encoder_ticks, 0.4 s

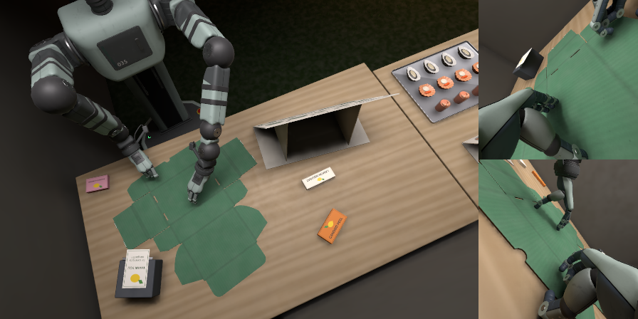R joints 118 -3 11 131 12 62 4, 432 -138 785, 21 3 -98, 97 13 21, 23, tips 13 14 91, 14 64 92, 5 37 62, -8 34 55. L joints 100 8 43 70 9 -15 -72, 583 -14 794, 2 -2 -100, -47 88 -3, 81, tips 13 8 103, 18 -88 105, 4 -89 106, -11 -90 102. Torso joints 681. Base. Camera 904 51 1732, -34 12 -93, 48 87 -6
3392,2017,2178,3543,2188,2754,2097,23,13,14,91,14,64,92,5,37,62,-8,34,55,3182,2141,2539,2849,2148,1880,1229,81,13,8,103,18,-88,105,4,-89,106,-11,-90,102,681,0,0,2048

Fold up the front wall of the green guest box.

3390,2016,2176,3537,2183,2750,2093,24,13,15,91,13,64,92,5,37,63,-8,34,55,3172,2125,2534,2825,2160,1864,1234,81,14,6,104,18,-90,105,2,-93,106,-11,-90,102,680,0,0,2048
